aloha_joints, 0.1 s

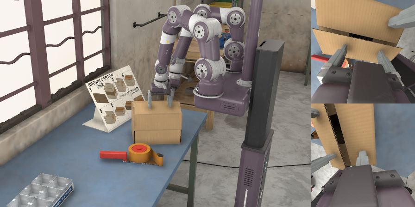R joints -15 4 70 88 50 16 -67, 352 -63 974, 6 24 -97, 56 -81 -16, 0. L joints -20 12 53 101 42 9 -77, 356 53 990, 9 -15 -98, -83 -56 1, 94. Torso joints 847. Base. Camera -374 1586 1718, 41 -83 -39, -89 -45 2
[-0.357, 0.203, 0.926, 1.754, 0.737, 0.158, -1.337, 1.00, -0.257, 0.065, 1.229, 1.541, 0.873, 0.283, -1.171, 0.00, 0.847, 0.000, 0.000, 0.000]

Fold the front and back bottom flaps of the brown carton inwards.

[-0.361, 0.217, 0.994, 1.684, 0.766, 0.141, -1.364, 1.00, -0.254, 0.072, 1.239, 1.528, 0.879, 0.286, -1.179, 0.00, 0.847, 0.000, 0.000, 0.000]
